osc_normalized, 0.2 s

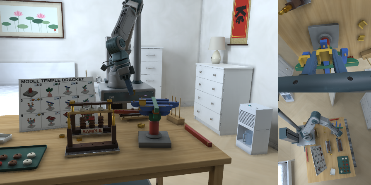R 524 -11 1008, 6 31 -95, -97 23 1, 31. Base. Camera 1556 -215 1217, -95 22 -20, 23 97 1

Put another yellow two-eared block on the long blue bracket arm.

[0.015, 0.031, -0.074, -0.005, 0.001, 0.005, 0.54, 0.000, 0.000, 0.000]
